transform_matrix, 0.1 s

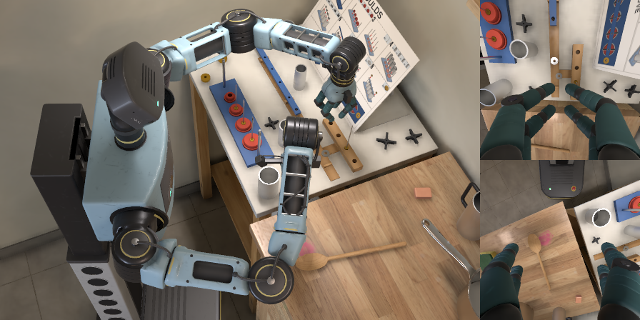R 412 -18 251, 0 0 -100, 0 100 0, 112, tips 19 -66 131, 19 66 131, -19 66 131, -19 -66 131. L 541 249 187, -3 -1 -100, 92 38 -3, 13, tips 18 15 131, 19 -15 131, -19 -14 131, -19 15 131. Base. Camera 271 -752 1550, 1 53 -85, 100 -1 0
right matrix: -1.000 -0.001 0.000 0.412 -0.001 1.000 -0.004 -0.018 0.000 -0.004 -1.000 0.251; gripper: 0.112; thumb: 0.019 -0.066 0.131; index: 0.019 0.066 0.131; middle: -0.019 0.066 0.131; ring: -0.019 -0.066 0.131
left matrix: -0.383 0.923 -0.025 0.541 0.924 0.383 -0.007 0.249 0.003 -0.026 -1.000 0.187; gripper: 0.013; thumb: 0.018 0.015 0.131; index: 0.019 -0.015 0.131; middle: -0.019 -0.014 0.131; ring: -0.019 0.015 0.131
base: 0.000 0.000 0.000

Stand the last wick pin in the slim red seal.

right matrix: -1.000 -0.001 0.000 0.412 -0.001 1.000 -0.002 -0.018 0.000 -0.002 -1.000 0.251
left matrix: -0.389 0.921 0.002 0.602 0.921 0.389 -0.002 0.219 -0.003 0.001 -1.000 0.166; gripper: 0.014; ring: -0.019 0.014 0.131
